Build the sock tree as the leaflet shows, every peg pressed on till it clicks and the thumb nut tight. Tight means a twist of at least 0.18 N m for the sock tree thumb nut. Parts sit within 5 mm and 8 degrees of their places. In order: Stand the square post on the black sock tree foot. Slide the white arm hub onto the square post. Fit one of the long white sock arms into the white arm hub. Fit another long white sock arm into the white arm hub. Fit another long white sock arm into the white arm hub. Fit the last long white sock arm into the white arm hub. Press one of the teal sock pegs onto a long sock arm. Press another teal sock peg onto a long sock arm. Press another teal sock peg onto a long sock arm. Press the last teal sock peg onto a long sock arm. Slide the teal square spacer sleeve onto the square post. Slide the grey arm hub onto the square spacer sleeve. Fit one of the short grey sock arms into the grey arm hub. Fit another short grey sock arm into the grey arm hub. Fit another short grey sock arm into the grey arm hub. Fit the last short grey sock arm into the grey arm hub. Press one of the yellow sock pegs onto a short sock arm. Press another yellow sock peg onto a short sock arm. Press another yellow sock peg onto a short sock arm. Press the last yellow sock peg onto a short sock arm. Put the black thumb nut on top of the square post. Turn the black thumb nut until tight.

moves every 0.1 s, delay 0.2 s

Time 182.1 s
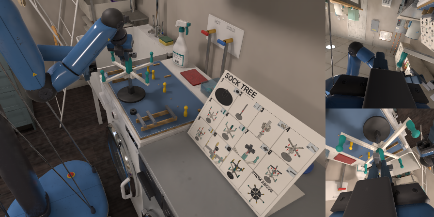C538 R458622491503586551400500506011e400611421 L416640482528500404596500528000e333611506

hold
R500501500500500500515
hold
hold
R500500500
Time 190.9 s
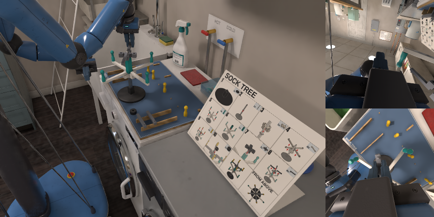C538 R460623527501597524600500494011e418599453 L416640482528500404596500528000e333611506

hold
hold
R500501500501500500515
hold
R500501499500500500500
hold
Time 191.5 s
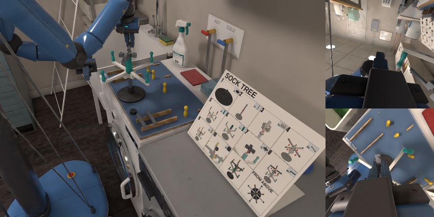C538 R460623527501597524600500494011e418599453 L416640482528500404596500528000e333611506

hold
hold
hold
R500499500
hold
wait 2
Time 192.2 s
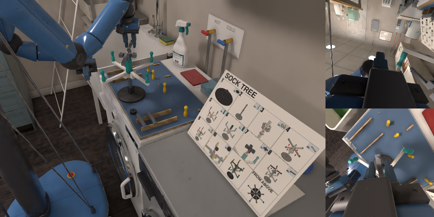C538 R460623527501597524600500494026e418599453 L416640482528500404596500528000e333611506

R502483498501501499500 L498497491506503494500
R508469494503503497500 L497494480513506487500
R524472482506506495500 L496494471518509483500
R538483468508509494500 L496497464520511480530
R544491461508509494500 L497500460519513479500
R546494460507508494500 L499502459518514478500
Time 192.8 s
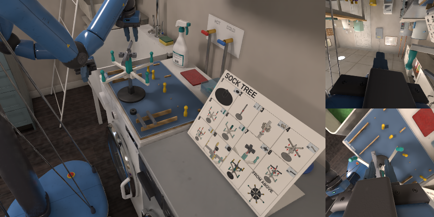C538 R465613523507596529599496489026e420599452 L415638475521513403596480519000e330611507

R546496461507509495500 L502503461518515478500
R544497462506510496500 L504503465517515478500
R544496462506512496500 L507503470516516478500
R545495462506514496500 L511504474516517478500
R545497461504515497500 L515506480515518479500
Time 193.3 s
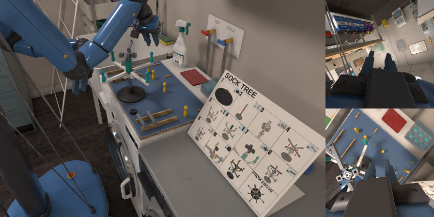C538 R490610502522589539595490471026e424602439 L416639453507541409579442480030e332611512

R545499460503515498500 L519506485514519479500
R544499458502515499500 L522507491514520479500
R542500457500514500500 L525508495514520480500
R538501460498513500500 L527508498513521480500
R532501466498513500500 L529508500513522481500
